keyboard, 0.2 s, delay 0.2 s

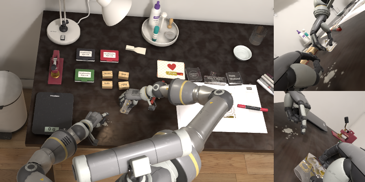R 146 1587 996, -24 97 -6, -95 -22 21, 17, tips 13 27 103, 18 57 105, 4 57 104, -10 55 102, -24 56 92. L 29 1591 897, 22 92 31, -45 38 -81, 0, tips 27 -65 80, 24 -92 102, 5 -33 54, -8 -32 50, -18 -32 46. Camera 2360, 10 82 56, 99 -12 0

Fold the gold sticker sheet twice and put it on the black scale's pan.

R> d1 s1 j3 ring 0 -2 0 little 0 -1 0
